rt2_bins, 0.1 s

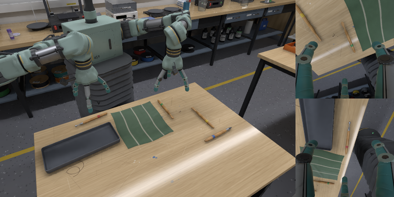R 385 -231 138, 0 0 -100, -86 52 0, 142, tips 0 -82 147, 71 41 147, -71 41 147. L 538 103 138, 0 0 -100, -19 -98 0, 142, tips 0 82 147, 71 -41 147, -71 -41 147. Base. Camera 1031 -472 628, -60 52 -61, 66 75 0

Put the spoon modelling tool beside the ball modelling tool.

0 126 126 125 127 129 140 0 128 128 128 128 128 128 128 128 128 128 124 126 128 128 125 0 128 128 128 128 128 128 128 128 128 128 128 128
